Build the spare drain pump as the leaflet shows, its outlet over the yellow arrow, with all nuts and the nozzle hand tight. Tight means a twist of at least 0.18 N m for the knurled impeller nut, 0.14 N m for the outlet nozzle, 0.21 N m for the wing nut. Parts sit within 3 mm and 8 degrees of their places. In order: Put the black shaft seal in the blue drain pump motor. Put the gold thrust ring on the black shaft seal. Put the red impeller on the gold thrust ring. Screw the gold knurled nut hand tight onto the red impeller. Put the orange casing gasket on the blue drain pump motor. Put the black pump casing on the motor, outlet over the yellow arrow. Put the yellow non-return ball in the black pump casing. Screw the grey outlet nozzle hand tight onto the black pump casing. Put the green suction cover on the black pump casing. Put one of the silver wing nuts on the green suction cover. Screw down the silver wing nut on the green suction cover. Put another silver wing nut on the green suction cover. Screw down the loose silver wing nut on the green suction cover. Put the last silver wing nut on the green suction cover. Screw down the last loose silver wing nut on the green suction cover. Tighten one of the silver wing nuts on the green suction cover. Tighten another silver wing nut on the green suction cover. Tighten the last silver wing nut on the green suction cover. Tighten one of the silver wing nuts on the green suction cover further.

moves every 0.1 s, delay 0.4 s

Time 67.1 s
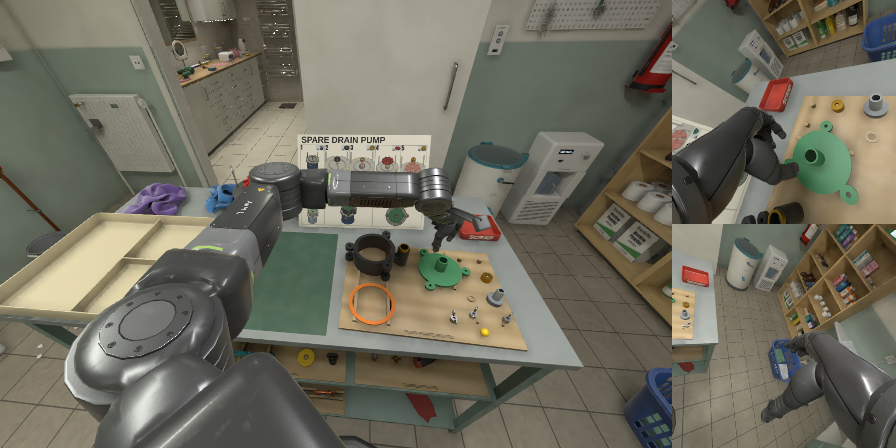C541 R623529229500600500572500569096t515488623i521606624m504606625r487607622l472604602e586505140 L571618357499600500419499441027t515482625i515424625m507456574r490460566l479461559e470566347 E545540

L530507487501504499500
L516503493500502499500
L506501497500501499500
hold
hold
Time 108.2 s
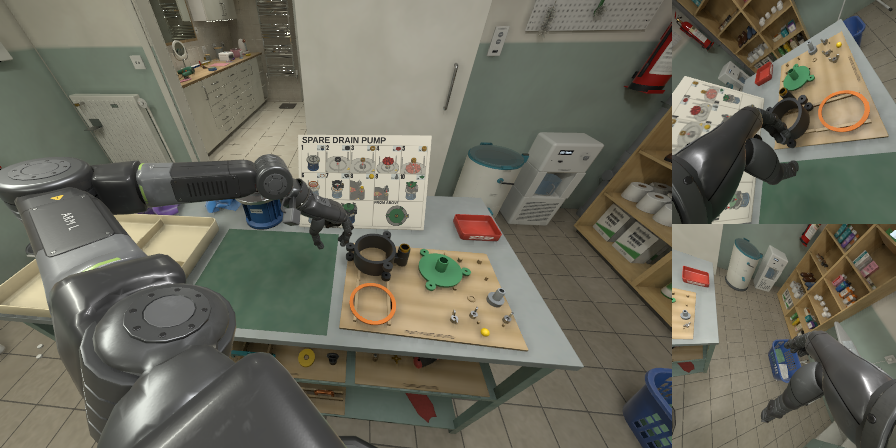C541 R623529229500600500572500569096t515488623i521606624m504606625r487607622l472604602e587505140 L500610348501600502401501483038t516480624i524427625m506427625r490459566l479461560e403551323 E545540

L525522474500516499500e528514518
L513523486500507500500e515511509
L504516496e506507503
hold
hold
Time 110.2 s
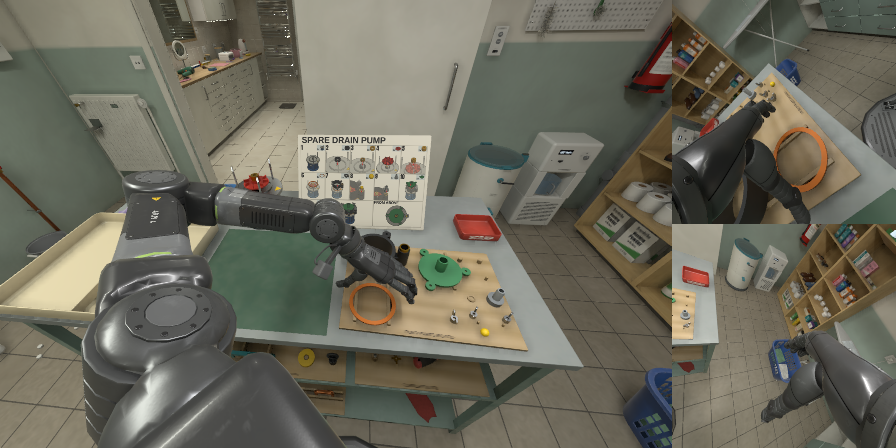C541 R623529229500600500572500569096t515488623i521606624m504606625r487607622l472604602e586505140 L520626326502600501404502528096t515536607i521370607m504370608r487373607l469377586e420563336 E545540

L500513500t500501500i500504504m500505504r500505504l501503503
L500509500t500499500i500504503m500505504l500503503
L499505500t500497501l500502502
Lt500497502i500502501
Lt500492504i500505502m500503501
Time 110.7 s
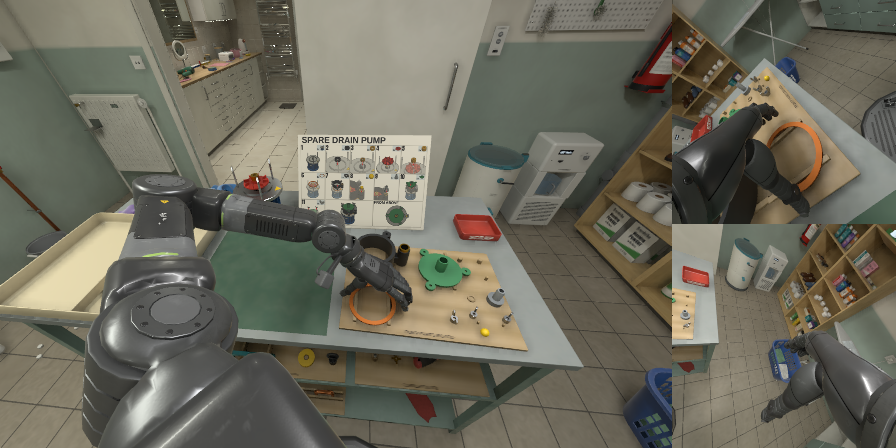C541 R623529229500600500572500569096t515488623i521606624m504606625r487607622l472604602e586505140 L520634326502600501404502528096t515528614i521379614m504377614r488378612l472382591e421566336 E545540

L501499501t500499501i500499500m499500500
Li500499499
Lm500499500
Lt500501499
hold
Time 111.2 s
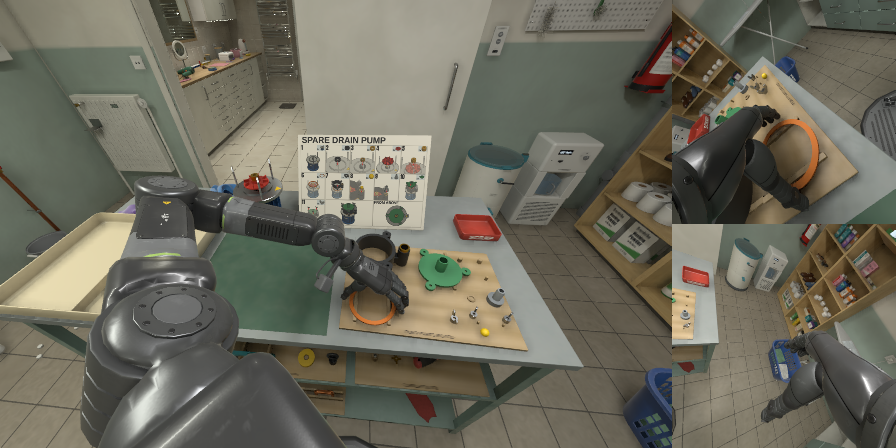C541 R623529229500600500572500569096t515488623i521606624m504606625r487607622l472604602e586505140 L520636326502600501404502528096t515522617i521385618m504382618r488381615l472384594e422566336 E545540

L500500500
hold
hold
L500500501
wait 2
Lt500497502i500503502m500505503r500505503l500504503
L500499500t500490506i500508506m500510506r500511506l500509507
Lt500489507i500510507m500512507r500513506l500511508
Lt500491505i500512506m500512504r500512504l500510507
Lt500496502i500514504m500507502r500510502l501509506
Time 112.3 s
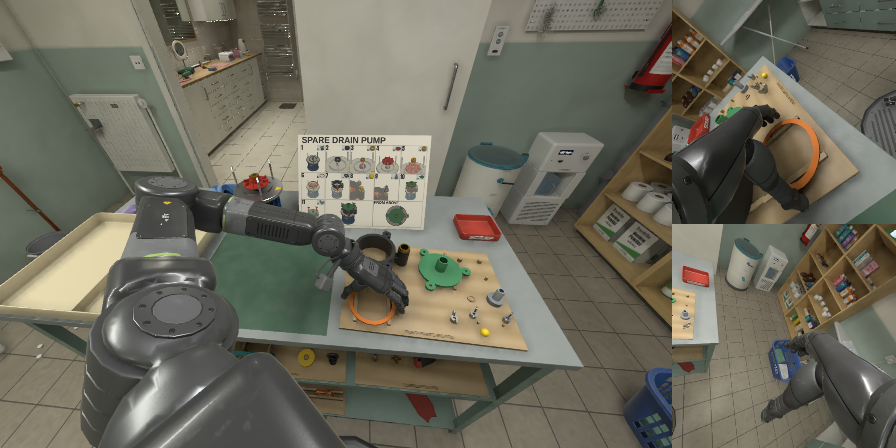C541 R623529229500600500572500569096t515488623i521606624m504606625r487607622l472604602e586505140 L520636326502600501404502528096t515524616i521383617m504381618r488381615l472384594e422566336 E545540

Lt500495502i500502501m500501500r500503501l500503502
Lt500488504i500501501
L500500500t500482505i500502501m500501500l500498499
Li500505502r500501500
Li499506502m500504501
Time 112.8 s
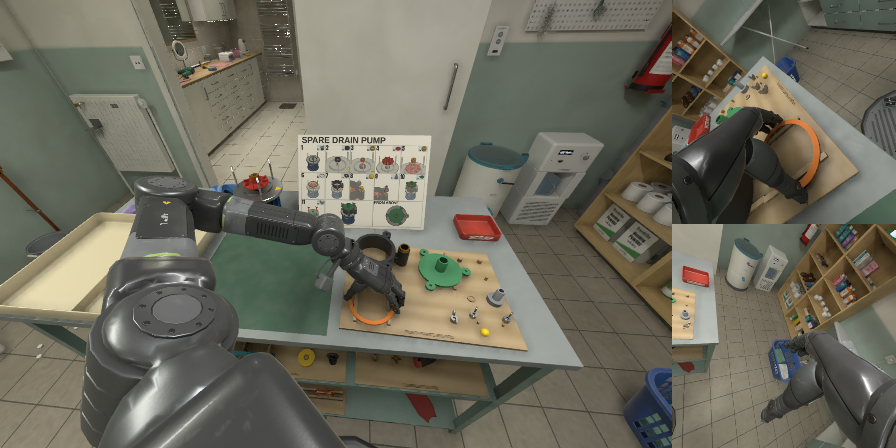C541 R623529229500600500572500569096t515488623i521606624m504606625r487607622l472604602e586505140 L520636326502600501404502528096t515518621i521394624m504393624r488398621l472398603e422566336 E545540

Lt501487503i499507502m500505501r500503501
Lr500504501
hold
hold
hold
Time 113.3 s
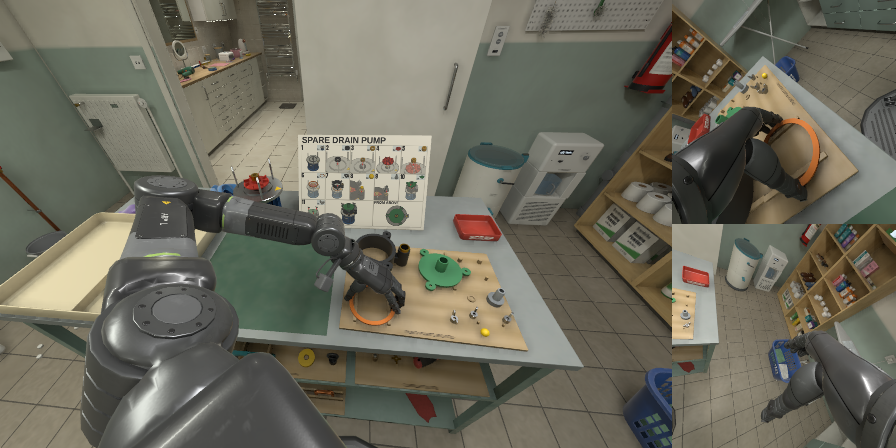C541 R623529229500600500572500569096t515488623i521606624m504606625r487607622l472604602e587505140 L520636326502600501404502528096t515515622i521391623m504391624r487396621l472398604e422566336 E545540

hold
L500483501t499487504
L498465503
L493455507500498500500
L488455513500496500500
L482461519499490500500
L478470525499484500500
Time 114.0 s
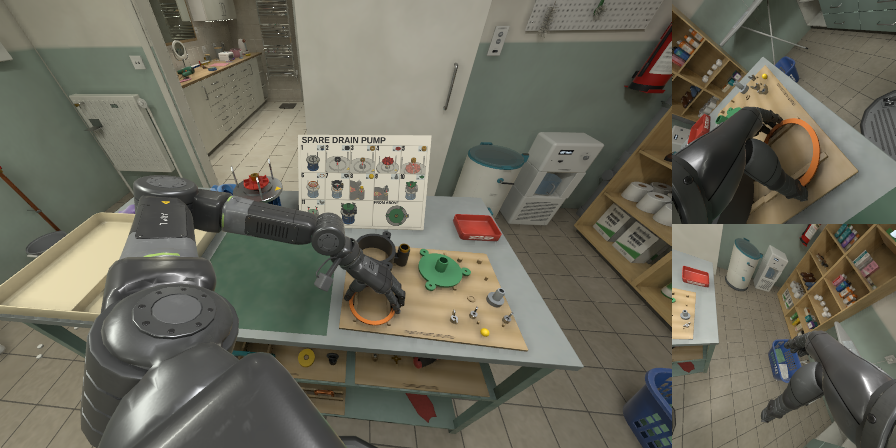C541 R623529229500600500572500569096t515488623i521606624m504606625r487607622l472604602e586505140 L519633326502600501404502528096t516515622i521392623m504391624r487397622l472398604e421566336 E545540

L473479530500481500500
L469484535500480500500
L466484538500480500500
L467483537500481500500
L467484536500481501500
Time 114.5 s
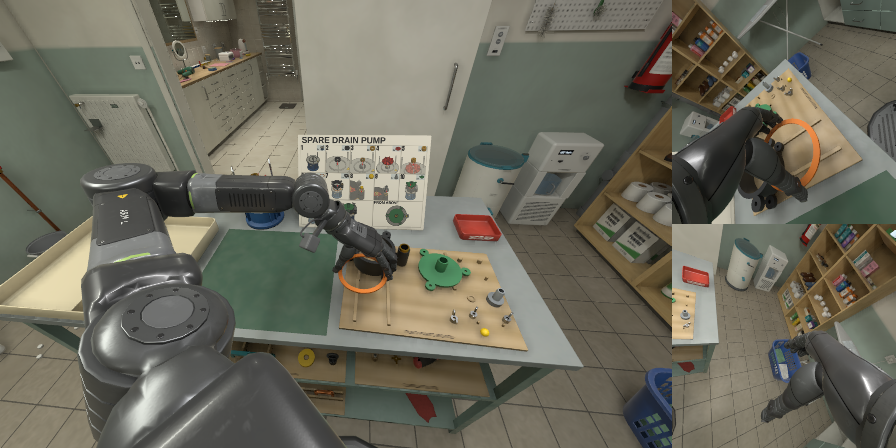C541 R623529229500600500572500569096t515488623i521606624m504606625r487607622l472604602e587505140 L511611336503600501401503510096t515515622i521392623m504391624r487397622l472398604e408555328 E545540

L468486536500480501500t498487503i500506502m501505501r501503501
L468486536500480500500e489496485
L467486537500481500500
L467486536500481501500
L467485536500480501500
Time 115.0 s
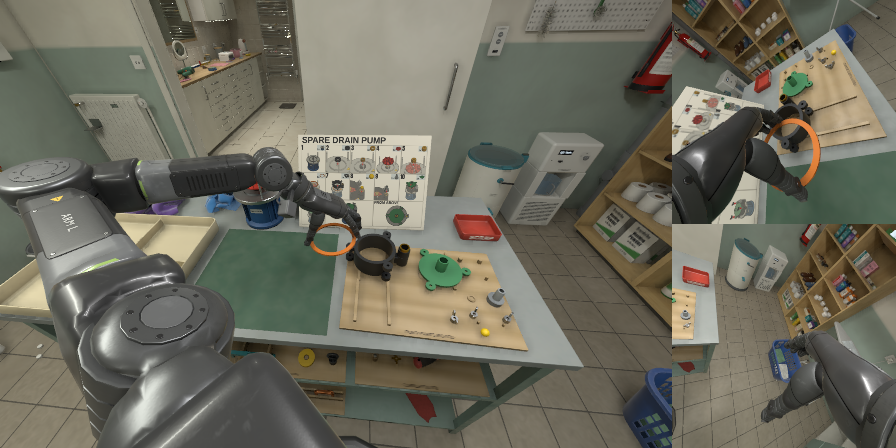C541 R623529229500600500572500569096t515488623i521606624m504606625r487607622l472604602e587505140 L493603356502600502404502473096t515515622i521392623m504391624r487397622l472398604e398548316 E545540

L467483536501480501500
L467483535501481501500
L468485534500481500500t501487504r500502500
L468486535500481500500
L468487536500481501500
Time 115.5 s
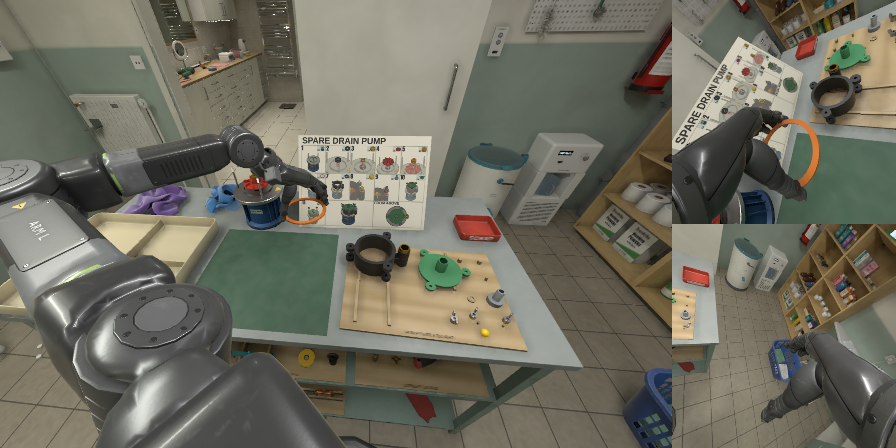C541 R624529229500600500572500569096t515488623i521606624m504606625r487607622l472604602e587506140 L477596374501600502418502443096t514515622i521392623m504391624r488397622l472398604e395547312 E545540

L469486537501480501500
L469486538501480501500
L467485538500480501500r501503501e510508515
L467485538500481500500e512510517
L469486536501481500500
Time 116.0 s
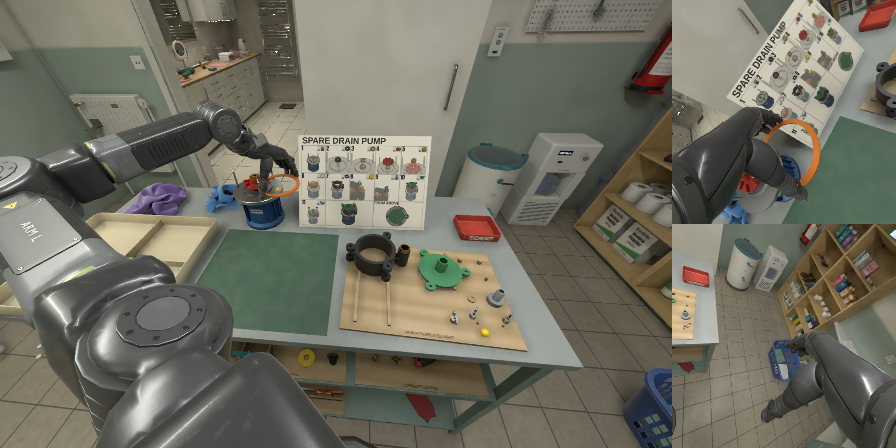C541 R624529229500600500572500569096t515488623i521606624m504606625r487607622l472604602e587506140 L458589393500600502443502418096t515515622i521392623m504391624r487397622l472398604e395546312 E545540

L475495529501485501500
L484505520501489501500
L492514511501494501500
L499517504
L501511501
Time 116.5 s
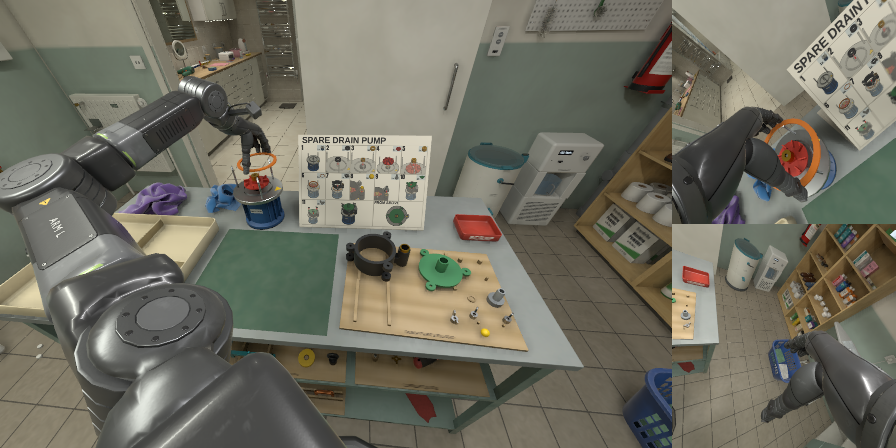C541 R623529229500600500572500569096t515488623i521606624m504606625r487607622l472604602e587505140 L440581413500600502476502403096t515515622i521392623m504391624r488397622l472398604e401549320 E545540

L502503500
hold
hold
hold
hold
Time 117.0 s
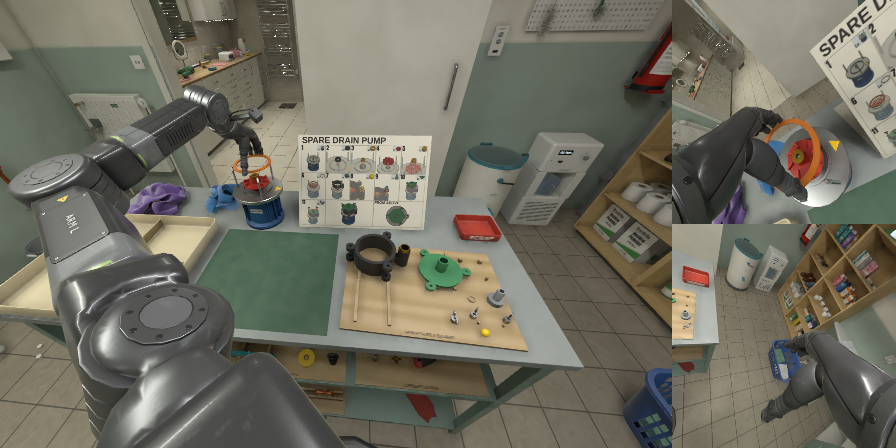C541 R624529229500600500572500569096t515488623i521606624m504606625r487607622l472604602e587506140 L435587419499600503486502401096t515515622i521392623m504391624r488397622l472398604e403550322 E545540

hold
L502498499
L503498499
hold
L502499500
hold
L501500500
L501507499499500501500
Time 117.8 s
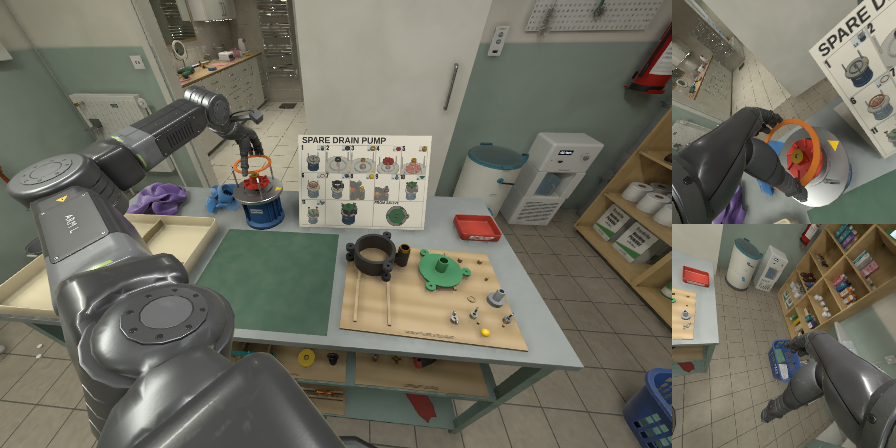C541 R624529229500600500572500569096t515488623i521606624m504606625r487607622l472604602e587505140 L436587419499600503486503401096t515515622i521392623m504391624r488397622l472398604e403550322 E545540

L500515499498500502500
L500520499
L500521500
L501521500
L501520500
L502519500
L502516500
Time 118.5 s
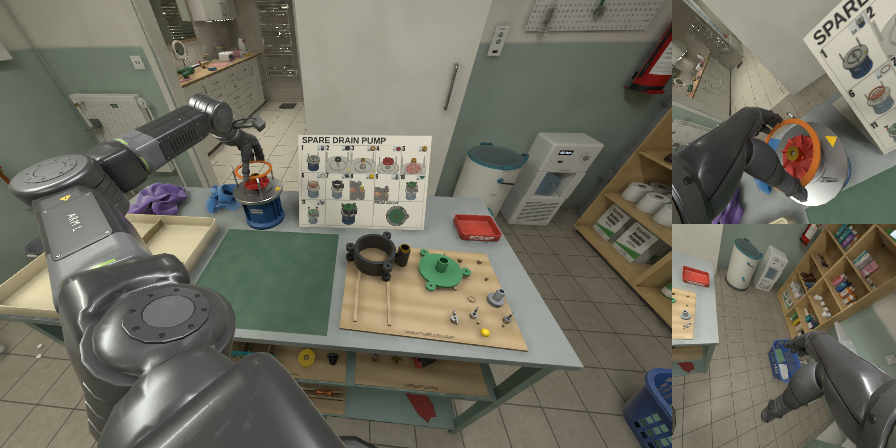C541 R624529229500600500572500569096t515488623i521606624m504606625r487607622l472604602e587505140 L435593419497600501486501401096t515515622i521392623m504391624r488397622l472398604e403550322 E545540

L502509500
hold
hold
hold
hold
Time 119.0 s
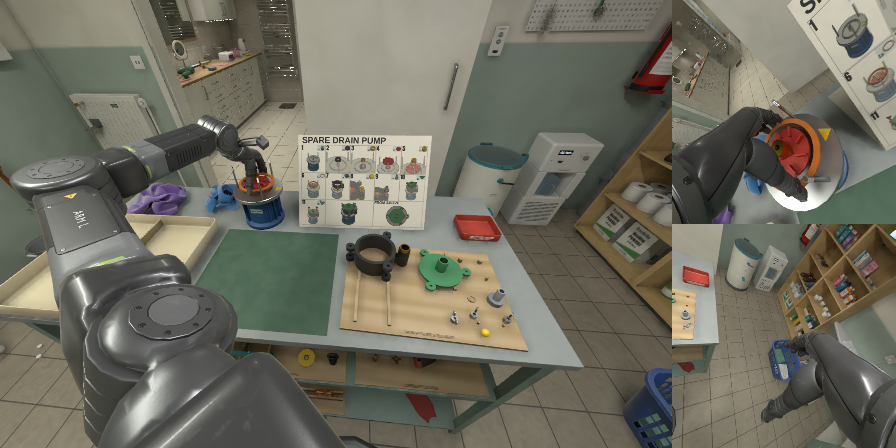C541 R624529229500600500572500569096t515488623i521606624m504606625r487607622l472604602e587505140 L435604419497600501486501401096t515515622i521392623m504391624r488397622l472398604e403550322 E545540

L501500499
L502502499500500501500
L502504499500500502500
L502504499
L501503499
L501503499
L501503499
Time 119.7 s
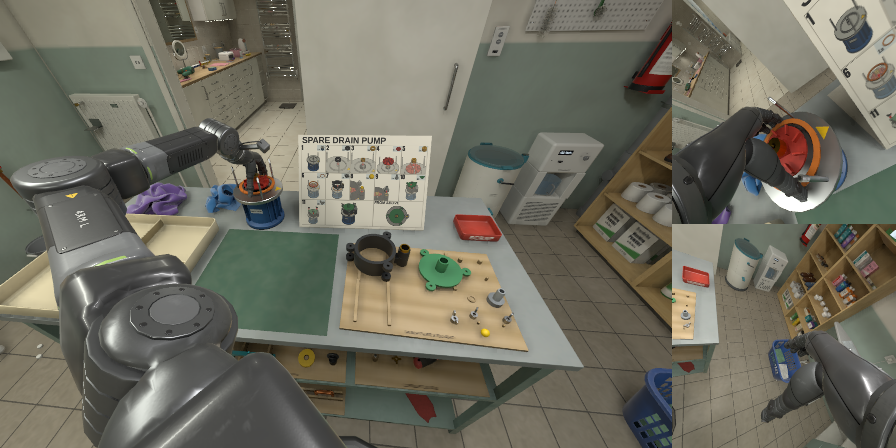C541 R624529229500600500572500569096t515488623i521606624m504606625r487607622l472604602e587505140 L435606419497600501486501401096t515515622i521392623m504391624r488397622l472398604e403550322 E545540

L501499500
Lt500488503i499505502r500503501
hold
hold
hold
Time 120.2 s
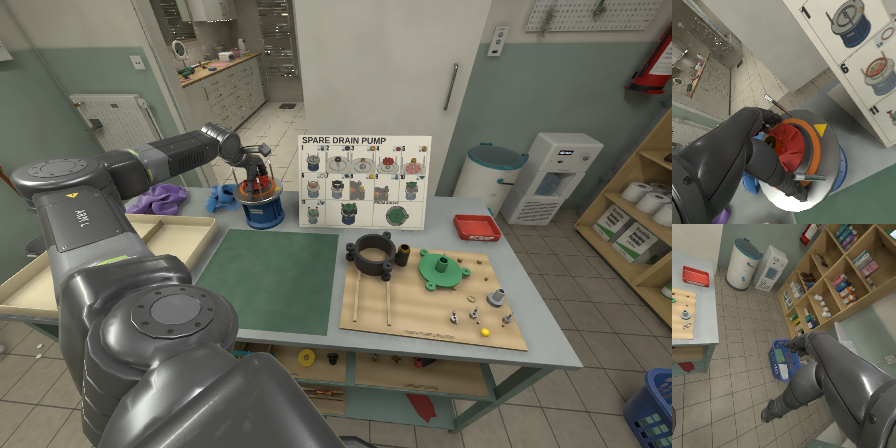C541 R624529229500600500572500569096t515488623i521606624m504606625r487607622l472604602e587505140 L435607418496600502486501401096t515515622i521392623m504391624r488397622l472398604e402550322 E545540

hold
Lt499491503i500504502m500504501r500501500
Lt500497501i500502500m500502500
L501499499t500500499i500499500m500499500r500499500
Lt500501499i500497499m500498499l500499499
Lt502502499i500494498m500497499r500498500l500498499
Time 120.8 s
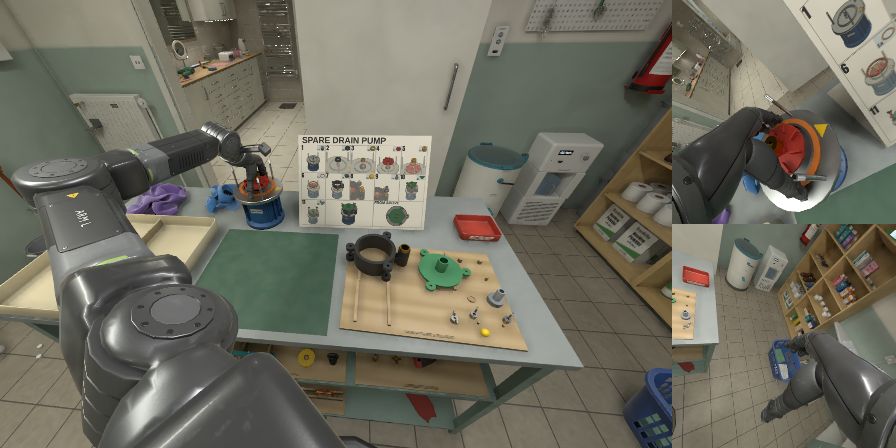C541 R624529229500600500572500569096t515488623i521606624m504606625r487607622l472604602e587505140 L435607418496600501486501401096t516515622i521392623m504391624r488397622l472398604e403550322 E545540

Lt499502499i500493497m500497498r500497499l500497498
Lt501504498i500494496m500495497r500493497l500495497
Lt501504497i500493496m500496497r500491495l500491494
Lt500503498i500496497r500492496
Li500496497r500495497
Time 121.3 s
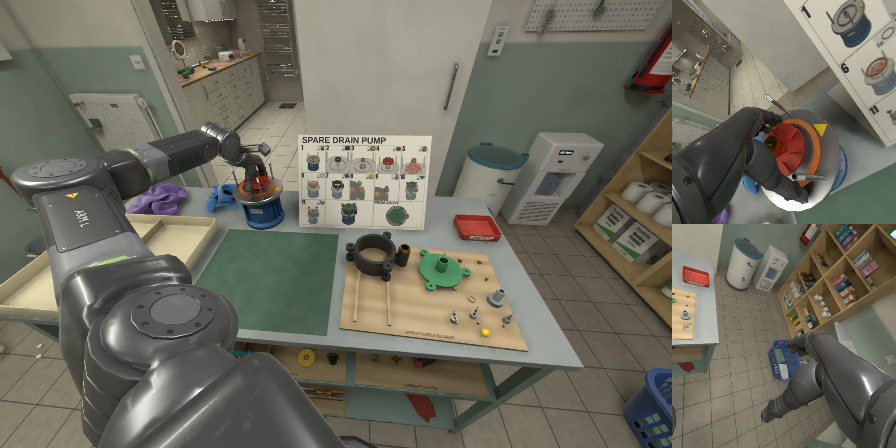C541 R624529229500600500572500569096t515488623i521606624m504606625r487607622l472604602e587505140 L435607418496600501486501401096t516517621i521390623m504389624r487396622l472399604e403550321 E545540

L502497500t498501500l499496497
L502485500t499500500
L502469499
L503456497
L507451495
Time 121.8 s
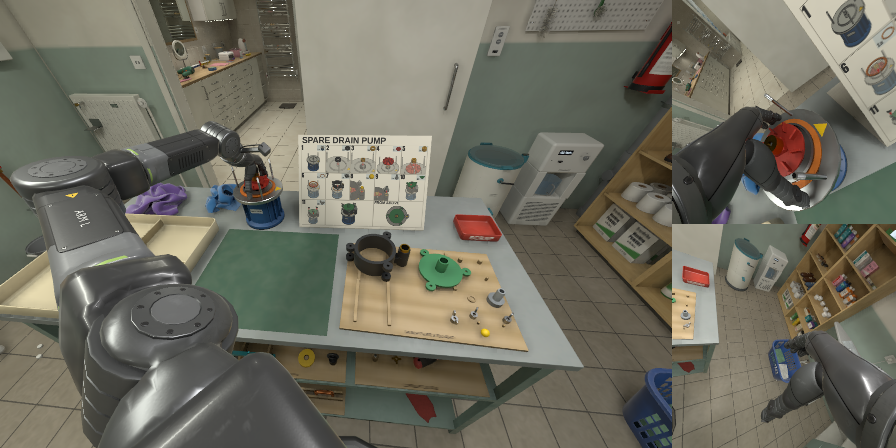C541 R624529229500600500572500569096t515488623i521606624m504606625r487607622l472604602e587505140 L435607418496600501486500401096t516522618i521386621m504384620r487385617l472390598e403550322 E545540

L515452491
L524456486
L534469480499499500500
L541484477
L545498475500499500500
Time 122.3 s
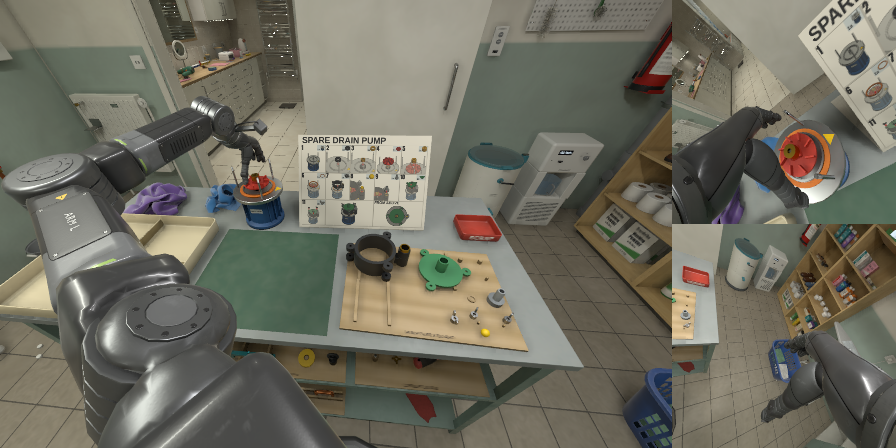C541 R624529229500600500572500569096t515488623i521606624m504606625r487607622l472604602e587506140 L436591417496600501486501401096t515521618i521386621m504384620r487384616l472387596e402549321 E545540

L546509474
L546517474500499499500
L544520474
L541521474
L540521475
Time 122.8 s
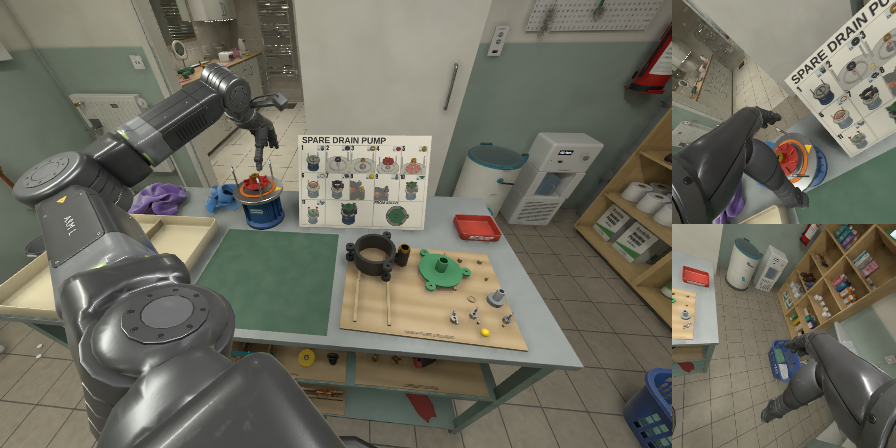C541 R623529229500600500572500569096t515488623i521606624m504606625r487607622l472604602e587505140 L454577406496600501488501401096t515521618i521386621m504384620r487384616l472387596e403550323 E545540

L541521475500499499500
L542520475
L541519475
L541520475
L541520476500499500500e527516518
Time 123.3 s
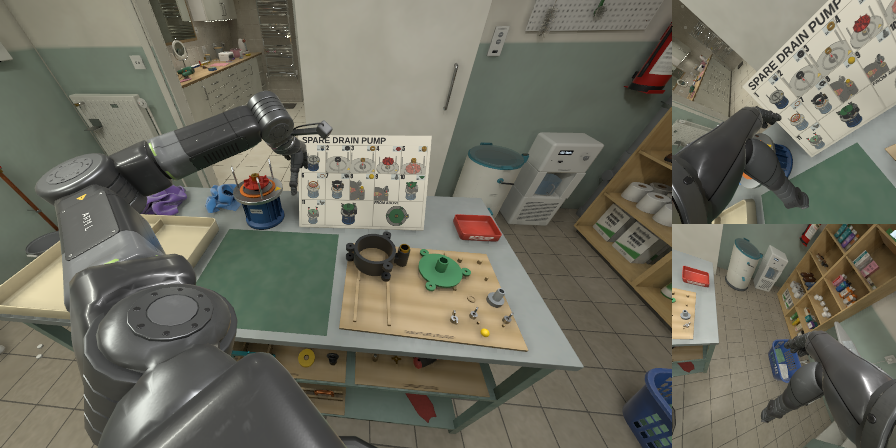C541 R623529229500600500572500569096t515488623i521606624m504606625r487607622l472604602e587505140 L476588392497600502489501401096t515521618i521386621m504384620r487384616l472387596e407553326 E545540

L542520477
L543519477
L543521476500499499500
L541521476
L539519476
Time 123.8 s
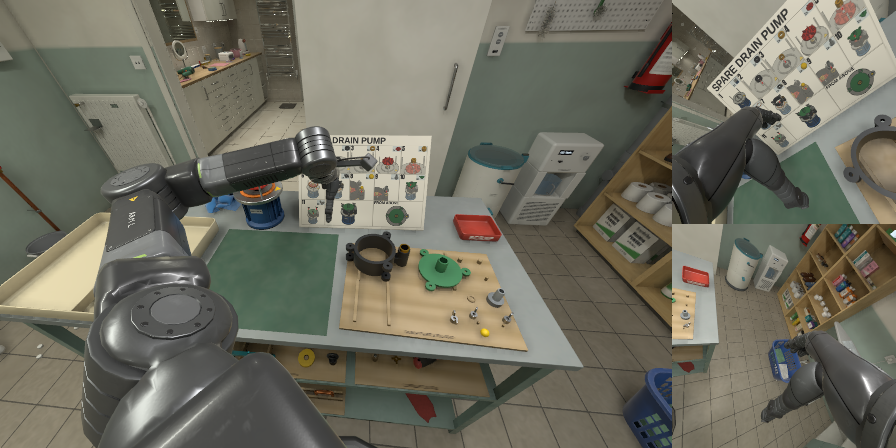C541 R623529229500600500572500569096t515488623i521606624m504606625r487607622l472604602e587505140 L498599378498600502491502400096t515521618i521386621m504384620r487384616l472387596e419561335 E545540

L532516480
L522512487
L511506493
hold
hold
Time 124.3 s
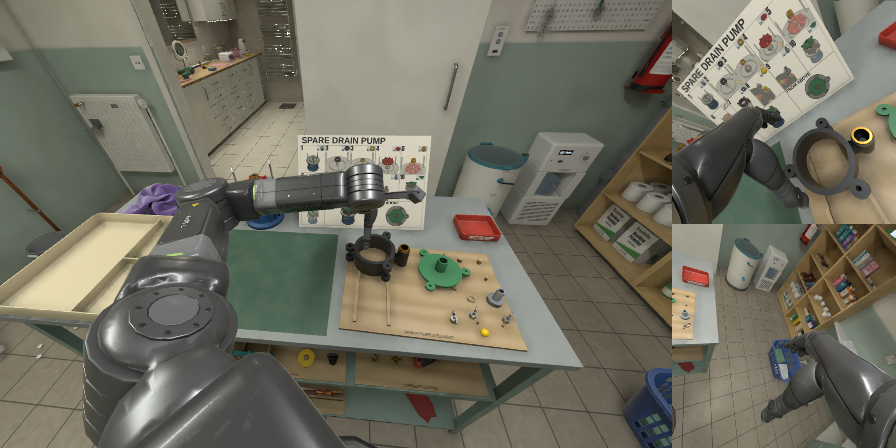C541 R623529229500600500572500569096t515488623i521606624m504606625r487607622l472604602e586505140 L520610365499600502492502400096t515521618i521386621m504384620r487384616l472387596e439573343 E545540

hold
hold
hold
hold
hold
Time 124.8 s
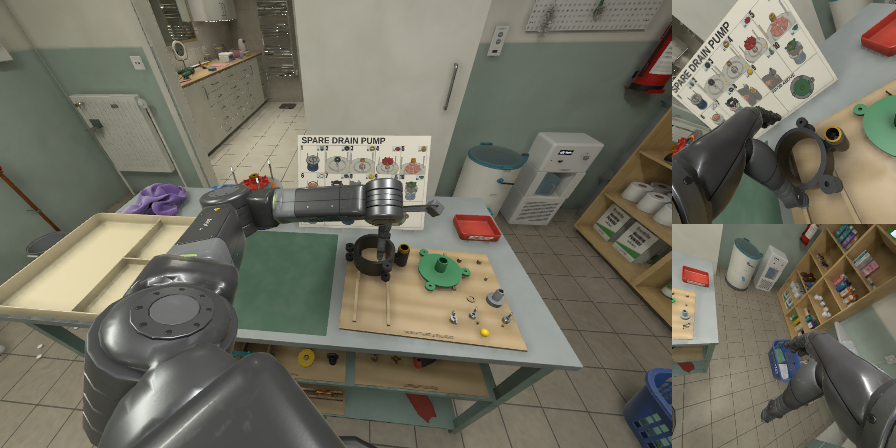C541 R623529229500600500572500569096t515488623i521606624m504606625r487607622l472604602e586505140 L526614362499600502492502400096t515521618i521386621m504384620r487384616l472387596e445576343 E545540

hold
L499500501
hold
L499500500
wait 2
L500510502500499500500t500499500i500500499m500501500l500501500
L500521503t500503498i500498497m500496497r500495497l500496496e498504499
L500525502t502505497i500494495l500496496
L499521501t500504497i500496495
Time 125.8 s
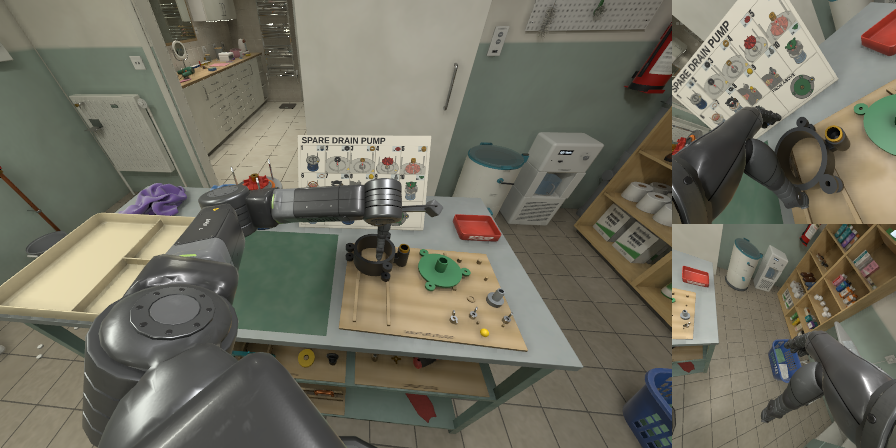C541 R623529229500600500572500569096t515488623i521606624m504606625r487607622l472604602e586505140 L525614362499600502492502400096t515521618i521386621m504384620r487384616l472387596e445576343 E545540

L500516499i500496497
L500510499
L500505499
hold
hold
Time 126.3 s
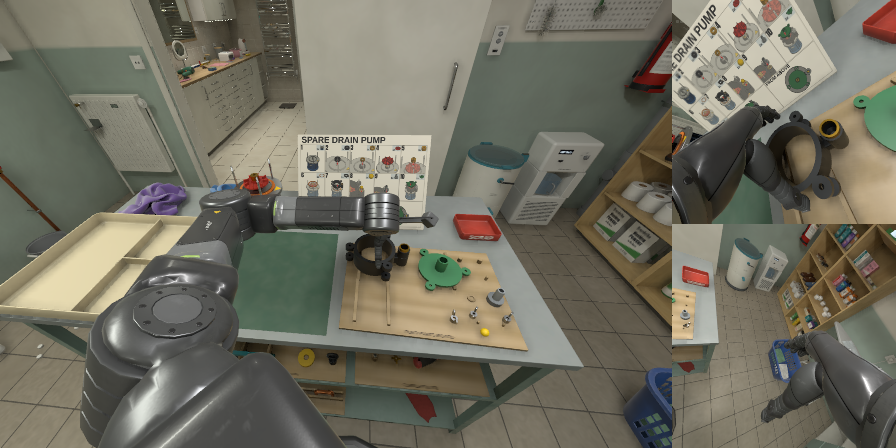C541 R623529229500600500572500569096t515488623i521606624m504606625r487607622l472604602e586505140 L525624362498600502493502400096t516525615i521383617m504381617r487380614l472387596e444579342 E545540

Lt500498502i500503502m500503502r500504502l499508506
L501499500t500492505i500509505m500509505r500509506l500514510
L501500500t500489507i500512507m500512507r500513508l500516510
L501500501t500490506i500511507m500512506r500512506
Lt500496503i500510505m500511504r500513503l500508504
Lt500503497i500501500m500501500l500504502
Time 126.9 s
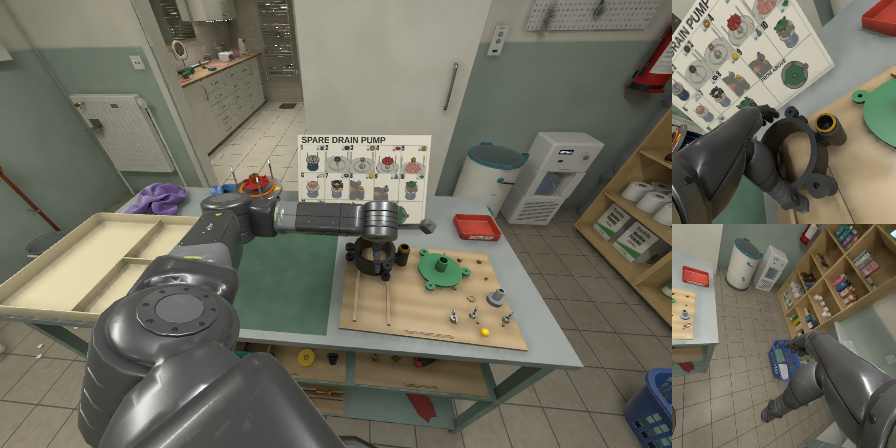C541 R623529229500600500572500569096t515488623i521606624m504606625r487607622l472604602e586505140 L525626362499600502493502400096t515525615i521382616m504381618r487380614l472388597e444580342 E545540

L500501500t501483505i500505501r500501500l500493496
Lt501468508i500509502m500501499r500496500
Lt501459509i500512503m500506501
Lt501464508i499514504m500509501r501504501
Lt501467507i499516505m500512502
